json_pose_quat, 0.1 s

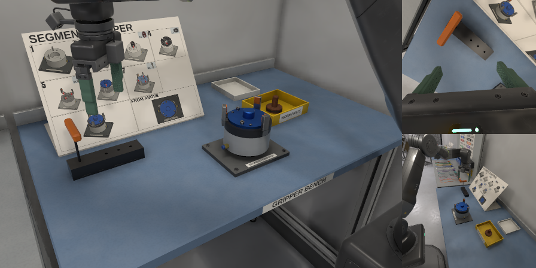R 581 403 181, 0 0 -100, 69 -72 0, 104. Base. Camera -38 579 459, 72 -48 -51, -55 -84 1
{"arm": {"position": [0.581, 0.403, 0.181], "rotation": [0.001, 0.928, 0.372, -0.001], "gripper": 0.104}, "base": [0.000, 0.000, 0.000]}

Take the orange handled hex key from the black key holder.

{"arm": {"position": [0.597, 0.448, 0.171], "rotation": [-0.001, 0.822, 0.570, -0.002]}}
